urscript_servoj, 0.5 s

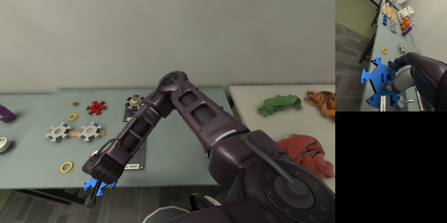R joints 80 15 -112 124 29 -73 90, 364 87 167, 0 0 -100, 82 57 0, 24, tips 13 21 104, 19 58 105, 5 57 105, -8 36 47, -18 35 43. Torso joints 753. Base. Head -31 50. Camera 118 -40 690, 55 -33 -77, -51 -86 0
servoj([1.3901, 0.2653, -1.9536, 2.1724, 0.5051, -1.2705, 1.5743])
rq_move(180)
set_thumb([0.013, 0.021, 0.104])
set_index([0.019, 0.058, 0.105])
set_middle([0.005, 0.057, 0.105])
set_ring([-0.008, 0.036, 0.047])
set_little([-0.018, 0.035, 0.043])
set_torso([0.753])
set_base([0.000, 0.000, 0.0000])
set_head([-0.5366, 0.8737])

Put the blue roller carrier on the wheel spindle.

servoj([1.4426, 0.4479, -1.9516, 2.1511, 0.5418, -1.1130, 1.4592])
rq_move(227)
set_thumb([0.016, 0.049, 0.094])
set_index([0.018, 0.042, 0.100])
set_middle([0.004, 0.043, 0.099])
set_ring([-0.008, 0.035, 0.048])
set_base([0.000, 0.000, 0.0006])
